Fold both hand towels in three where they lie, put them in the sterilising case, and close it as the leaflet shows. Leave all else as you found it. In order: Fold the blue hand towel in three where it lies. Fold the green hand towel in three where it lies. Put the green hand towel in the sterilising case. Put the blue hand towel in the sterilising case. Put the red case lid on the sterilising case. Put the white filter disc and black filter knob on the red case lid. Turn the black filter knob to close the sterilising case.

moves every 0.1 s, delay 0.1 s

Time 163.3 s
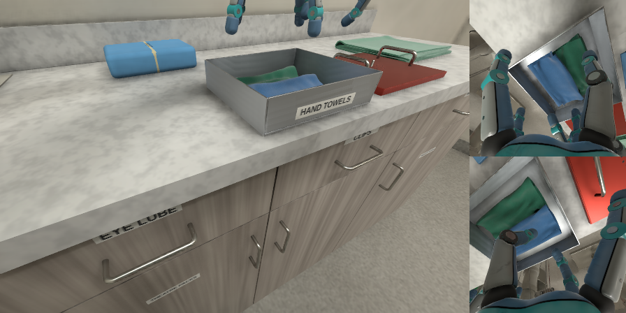C539 R540508356503600501568499427034t500470623i597500607m500518623r405500609e583462299 L509508339498600499433500574126t500573623i573500623m500428623r427500623e453455295 E500539

Rt500491502i496500503m500511503r503500503
Rt500480504i488500510m500529505r512500509
Rt500466502i482500513m500537504r519500513
Rt500466498i481500512m500538499r520500512
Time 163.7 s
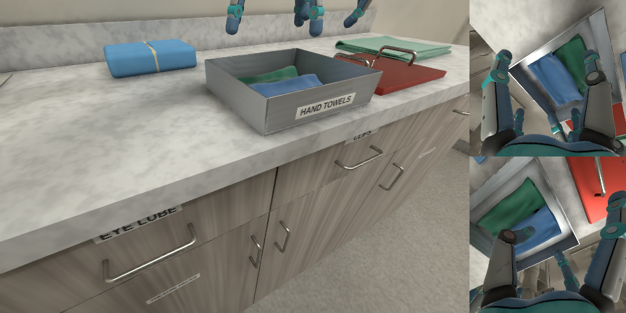C539 R540508356503600501568499427063t500457627i592500612m500534627r410500613e583462299 L510508339498600499433500574126t500573623i573500623m500427623r427500623e453455295 E500539

Ri484500509m500530495
Rm500521495
Rt500496498
Rt500498499
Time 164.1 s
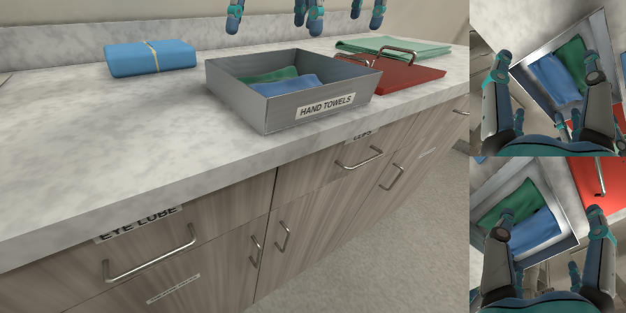C539 R540508356503600501568499427126t500428624i574500623m500571624r427500623e583462299 L510508339498600499433500574126t500573623i573500623m500427623r427500623e453455295 E500539

R501499497500503500500t500506500i493500500m500495499r506500500 L501499498t500494500i494500500m500506500r506500500
R505499491500509501500t500513500i488500500m500489500r512500500 L502499494t500488500i488500500m500513500r512500500
R509499485500514501500i488500500m500489500r511500500 L504499490i488500500r512500500
R511499482500516500500t500509499i489500499m500490499r511500499 L504499488500499500500t500491499i489500499m500511499r511500499
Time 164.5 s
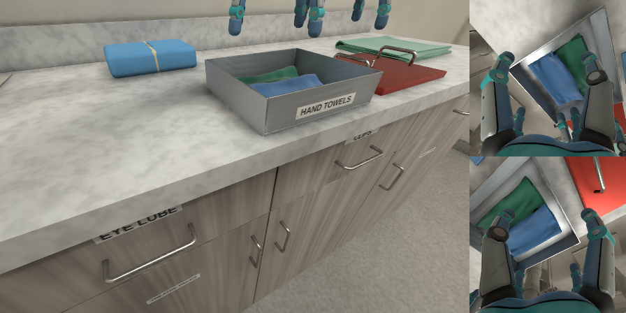C539 R542509354502600501561499421114t500437624i565500623m500564624r435500624e588463297 L510508337498600499433500574115t500565624i565500624m500436623r436500624e453454295 E500539

R511500482500516500500t500505500i489500500m500490500r511500500 L504500488t500494500i489500500m500511500r511500500
R511500482500516500500t500504500i488500500m500490500r511500500 L504500489t500494500i489500500m500512500r511500500
R511500483500517500500t500505500i487500500m500489500r512500500 L504500490t500494500i488500500m500513500r512500500
R511500483500517500500t500506500i488500500m500489500r512500500 L504500489500499500500t500494500i488500500m500512500r512500500
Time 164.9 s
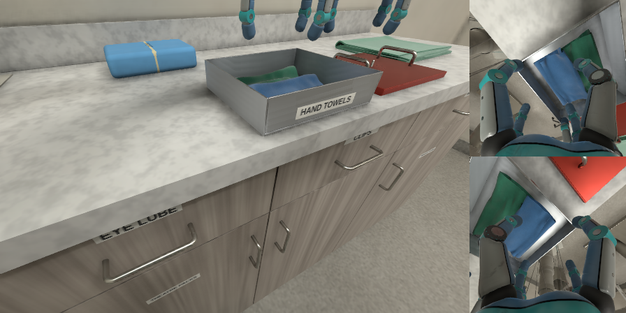C539 R547509347502600501540500408095t500444623i551500623m500553624r448500623e597463294 L512509333498600499432500574093t500556624i552500623m500449623r448500623e452454295 E500539

R510500482500516501500t500507500i488500500m500489500r512500500 L504500489t500493500i488500500m500512500r512500500
R511500482500516501500t500508500i495500500m500489500r510500500 L505500489t500492500i494500500m500505500r506500500
R511500482500516500500t500509500i495500500m500495500r505500500 L505500489t500491500i495500500m500505500r505500500
R511500482500517500500t500509500i496500500m500495500r504500500 L505500489500499499500t500491500i496500500m500503500r504500500
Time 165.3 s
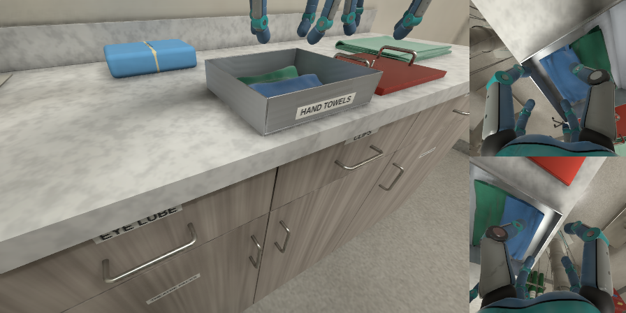C539 R552510339502600500516500401074t500453623i540500623m500540624r461500623e606463290 L514510328498600499432500573074t500547624i541500623m500460623r460500623e451453295 E500539

R511500483500517500500i499500500m500499500r501500500 L504500489i499500500m500501500r501500500
R511500483500516500500t500506499i488500498m500487498r512500498 L503500489t500494499i488500498m500512498r512500498
R511500482499516500500t500504500i499500500m500498500r501500500 L503500489t500496500i498500500m500501500r501500500
R511500483499516501500t500508499i490500498m500489498r510500498 L504500489501499500500t500492499i489500498m500510498r511500498
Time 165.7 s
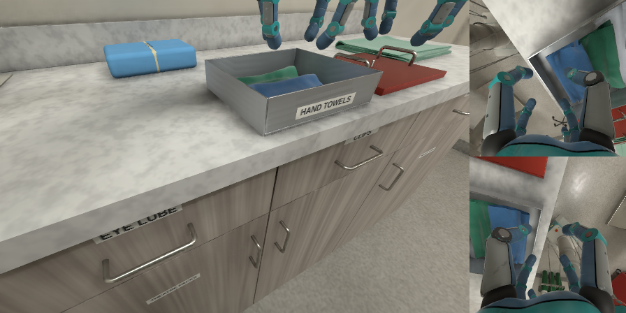C539 R556510332502600500490500400059t500461623i534500623m500534623r466500623e613463286 L516510324499600499431500572060t500539623i535500623m500466622r466500623e450453295 E500539

R511500483500516501500t500501500i504500500m500504500r496500500 L504500489t500498500i504500501m500496501r496500501
R511500482500517500500 L504500489
R511500482500517500500i505500501r494500501 L504500489
R511500483500516500500 L504500489i503500500r497500500
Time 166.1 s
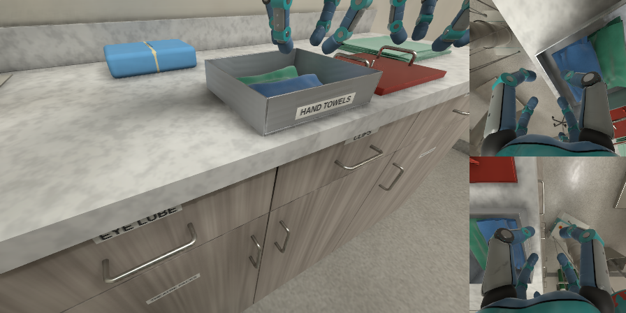C539 R561511325501600500465500406057t500464623i535500622m500534623r466500622e620463280 L518511320499600500430499572057t500536623i535500623m500465623r465500623e451452295 E500539

R511500483500516500500 L504500489500499500500t500501500
R510499483500516500500 L505499489
R510499483500516500500 L505499489
R511500483500516500500 L505499489500499499500
